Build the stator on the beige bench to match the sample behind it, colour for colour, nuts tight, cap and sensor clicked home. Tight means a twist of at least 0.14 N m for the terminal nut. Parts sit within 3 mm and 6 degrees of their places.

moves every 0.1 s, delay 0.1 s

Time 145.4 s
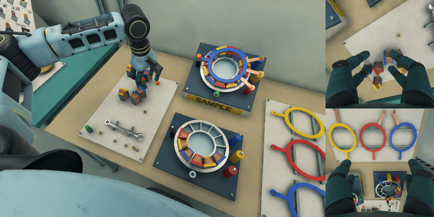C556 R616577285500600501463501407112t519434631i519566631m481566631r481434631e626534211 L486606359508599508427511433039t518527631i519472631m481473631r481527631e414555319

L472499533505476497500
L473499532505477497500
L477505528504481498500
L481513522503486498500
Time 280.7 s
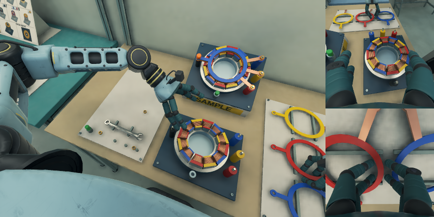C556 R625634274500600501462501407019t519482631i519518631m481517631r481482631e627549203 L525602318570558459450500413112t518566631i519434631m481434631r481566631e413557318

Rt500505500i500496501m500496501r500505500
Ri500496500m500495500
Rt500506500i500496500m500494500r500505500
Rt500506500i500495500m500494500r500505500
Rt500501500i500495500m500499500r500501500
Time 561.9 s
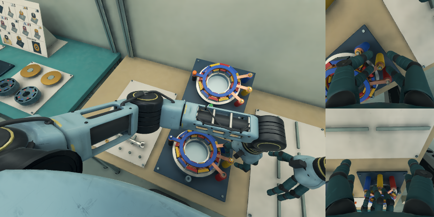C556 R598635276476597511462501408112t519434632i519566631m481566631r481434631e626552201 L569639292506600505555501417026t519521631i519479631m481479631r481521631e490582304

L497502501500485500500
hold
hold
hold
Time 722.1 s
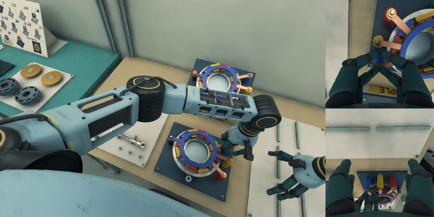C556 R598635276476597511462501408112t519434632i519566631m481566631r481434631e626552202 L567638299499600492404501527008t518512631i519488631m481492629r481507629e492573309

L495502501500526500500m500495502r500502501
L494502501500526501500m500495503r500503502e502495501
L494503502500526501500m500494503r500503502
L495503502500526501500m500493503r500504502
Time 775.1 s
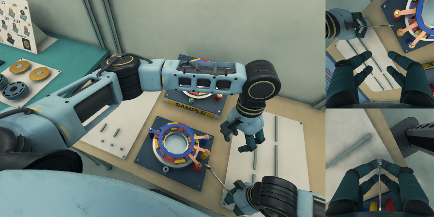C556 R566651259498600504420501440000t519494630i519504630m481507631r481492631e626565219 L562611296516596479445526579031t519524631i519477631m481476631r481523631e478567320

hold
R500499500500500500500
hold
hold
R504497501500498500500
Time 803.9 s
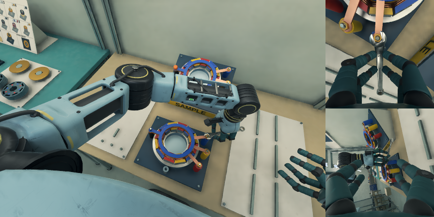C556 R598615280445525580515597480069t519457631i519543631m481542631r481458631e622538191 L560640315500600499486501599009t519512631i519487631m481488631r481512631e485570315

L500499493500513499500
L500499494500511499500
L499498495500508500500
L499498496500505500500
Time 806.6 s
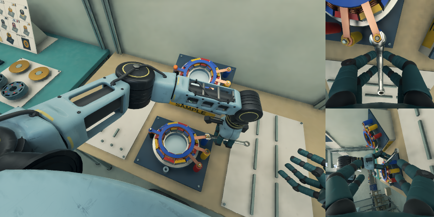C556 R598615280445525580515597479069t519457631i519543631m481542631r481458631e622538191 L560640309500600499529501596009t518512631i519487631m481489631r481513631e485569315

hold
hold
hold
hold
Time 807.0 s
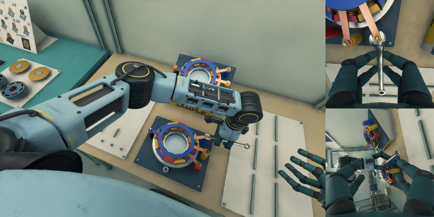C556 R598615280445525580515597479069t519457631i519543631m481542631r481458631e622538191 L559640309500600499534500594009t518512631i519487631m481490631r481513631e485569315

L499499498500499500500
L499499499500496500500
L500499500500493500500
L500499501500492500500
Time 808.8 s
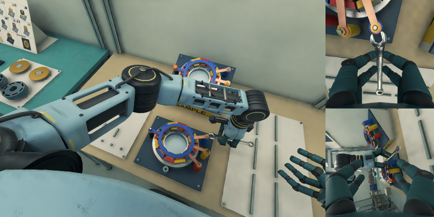C556 R598615280445525580515597480069t519457631i519543631m481542631r481458631e622538191 L564640309500600499524501597009t518512631i519487631m481488631r481512631e489569312

L501501477500496499500
L497501477500496499500t501486494i500523489m500521489r500477487
L495501477500496500500
L492501479500497500500
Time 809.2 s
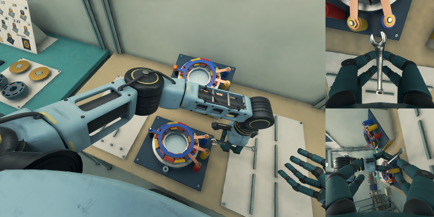C556 R598615280445525580515597480069t519457631i519543631m481542631r481458631e622538191 L565640303500600499521500598009t519512631i519487631m481488631r481512631e489571311

L491501481
L492500486
L493500491
L494500495
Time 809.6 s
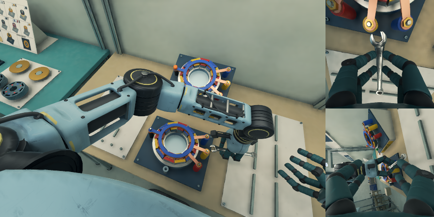C556 R598615280445525580515597480069t519457631i519543631m481542631r481458631e622538191 L563641298500600500518500598009t519512631i519487631m481488631r481512631e489571312

L495500498
hold
hold
hold
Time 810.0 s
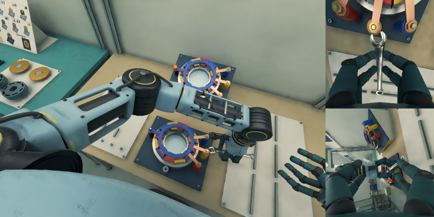C556 R598615280445525580515597480069t519457631i519543631m481542631r481458631e622538191 L562641297500600500519500598009t519512631i519487631m481488631r481512631e488572312

L497499499500499500500
hold
L496499499500498500500
L496499499
hold
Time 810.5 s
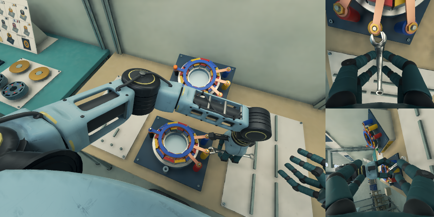C556 R598615280445525580515597480069t519457631i519543631m481542631r481458631e622538191 L561641297500600499517501599009t519512631i519487631m481488631r481512631e487572313

L497500499
hold
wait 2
L497499499
hold
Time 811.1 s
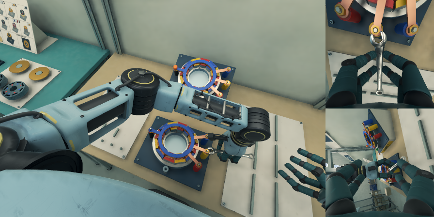C556 R598615280445525580515597480069t519457631i519543631m481542631r481458631e622538191 L561641297500600499517501599009t519512631i519487631m481488631r481512631e487572313

L496499499
L496499499e500497501
Le500497501
L497500499
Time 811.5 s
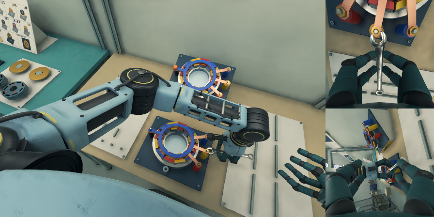C556 R598615280445525580515597480069t519457631i519543631m481542631r481458631e622538191 L560641296500600499517500599009t519512631i519487631m481488631r481512631e487571313

L497500499
hold
hold
hold
hold
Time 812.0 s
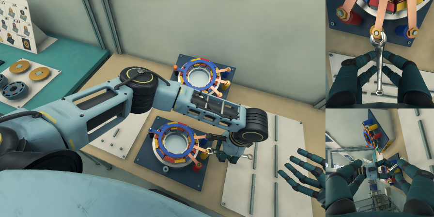C556 R598615280445525580515597480069t519457631i519543631m481542631r481458631e622538191 L560641296500600499517501599009t519512631i519487631m481488631r481512631e486571314

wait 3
L498499499
L496499499
L495499499
L494499499
L494499499
L494499499
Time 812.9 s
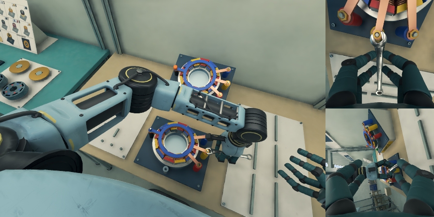C556 R598615280445525580515597480069t519457631i519543631m481542631r481458631e622538191 L558641296500600499517501599009t519512631i519487631m481488631r481512631e485571314

L495498498500503500500
L496498496500506500500
L498499495500510500500m500522488r500478488
L498500494500513500500
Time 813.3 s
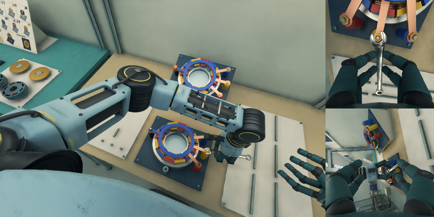C556 R598615280445525580515597480069t519457631i519543631m481542631r481458631e622538191 L558641296500600499520501598009t519512631i519487631m481488631r481512631e485571315

L498500493500514500500
L498499492500515499500
L497499492500516499500
L497499492500516499500
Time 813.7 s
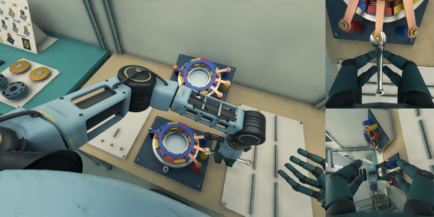C556 R598615280445525580515597480069t519457631i519543631m481542631r481458631e622538191 L557641294500600500535500594009t519512631i519487631m481488631r481512631e485571315

L496499492500516500500
L496499492500516500500
L496499492499516500500
L496499492499516500500
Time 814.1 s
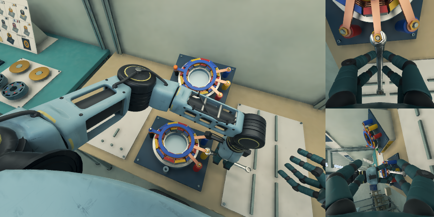C556 R598615280445525580515597480069t519457631i519543631m481542631r481458631e622538191 L556641292500600500548500587009t519512631i519487631m481488631r481512631e485571315

L495499492500515500500
L495499492500515500500
L494500493500516500500
L494500493500516500500
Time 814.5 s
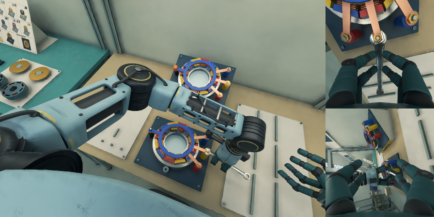C556 R598615280445525580515597480069t519457631i519543631m481542631r481458631e622538191 L555641290500600499562501578009t519512631i519487631m481488631r481512631e485570315

L494499493500516500500
L494499493500515500500
L494499494500513500500
L495499495499510500500
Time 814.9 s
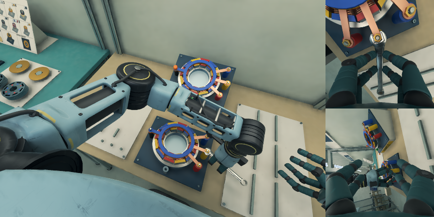C556 R598615280445525580515597480069t519457631i519543631m481542631r481458631e622538191 L554641288500600500576501565009t519512631i519487631m481489631r481513631e484570315

hold
L497499497
hold
hold
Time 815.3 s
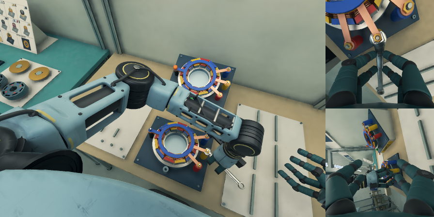C556 R598615280445525580515597480069t519457631i519543631m481542631r481458631e622538191 L553641288500600499580501560009t519512631i519487631m481489631r481513631e484570316

L497500497500503500500e502496500
L496500496500505500500
L495500495500509500500
L494500495500511500500
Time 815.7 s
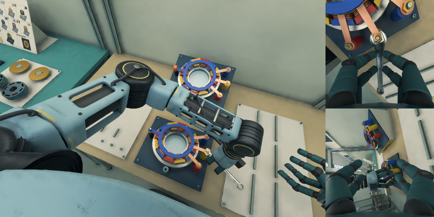C556 R598615280445525580515597480069t519457631i519543631m481542631r481458631e622538191 L553641287500600499582501557009t519512631i519487631m481489631r481513631e484569316

L493500495500512500500
L493500494500513500500
L493500494500514500500
L493500495500514500500
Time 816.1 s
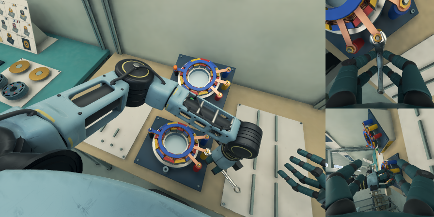C556 R598615280445525580515597480069t519457631i519543631m481542631r481458631e622538191 L551642286500600499588501548009t519512631i519487631m481489630r481513631e483568316

L492499495500514500500
L492499495499513500500t499486494i500522489m500520490r500476487
L493499495499511500500
L494500496499509500500
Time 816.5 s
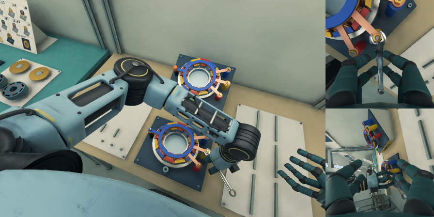C556 R598615280445525580515597480069t519457631i519543631m481542631r481458631e622538191 L550641285500600500594501533009t519512631i519487631m481489630r481513631e482568317

hold
hold
hold
hold
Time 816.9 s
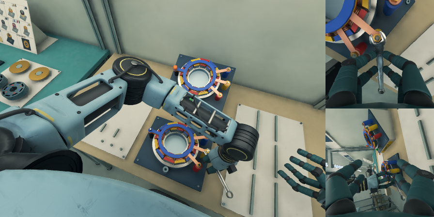C556 R598615280445525580515597479069t519457631i519543631m481542631r481458631e622538191 L549642285500600499596501527009t519512631i519487631m481490630r481513631e482568317

L498499497500498500500
L499499498500495500500
L500499499500493500500
L501499499500492500500
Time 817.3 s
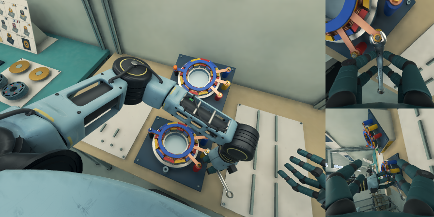C556 R598615280445525580515597479069t519457631i519543631m481542631r481458631e622538191 L549641285500600499595501531009t519512631i519487631m481489630r481513631e482568317

L502498497
L503498494500496500500
L504498493
L504499492
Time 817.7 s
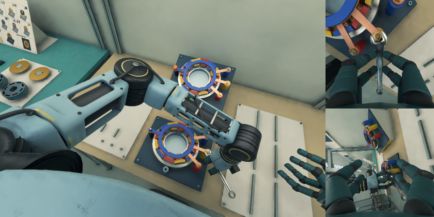C556 R598615280445525580515597480069t519457631i519543631m481542631r481458631e622538191 L551641285499600499594501535009t518513631i519487631m481488631r481512630e483568316

L504499492
L504499493500499500500
L502499495
hold
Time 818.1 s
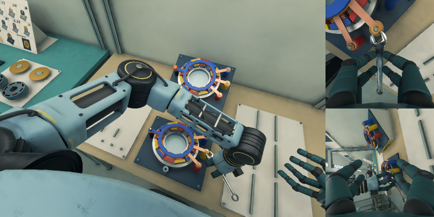C556 R598615280445525580515597480069t519457631i519543631m481542631r481458631e622538191 L552641283499600499593501536009t518512631i519487631m481488631r481512630e485568315

hold
hold
L501499493500495500500
L503499486500490500500
L502499484500486500500
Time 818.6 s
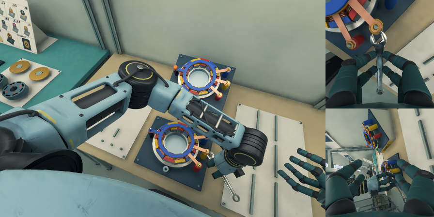C556 R598615280445525580515597480069t519457631i519543631m481542631r481458631e622538191 L553641282499600499592501538009t518512631i519487631m481488631r481512630e487569314

L499500486500485499500
L496500490500485499500
L495501491500485500500
L494501492500485500500
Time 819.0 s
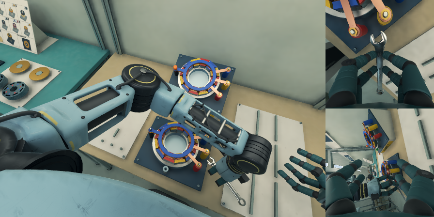C556 R598615280445525580515597480069t519457631i519543631m481542631r481458631e622538191 L553641278500600499585501552009t518512631i519487631m481488631r481512630e487570314

L494502492500485500500
L492501493500484500500
L491501495500485500500
L491501498500488500500
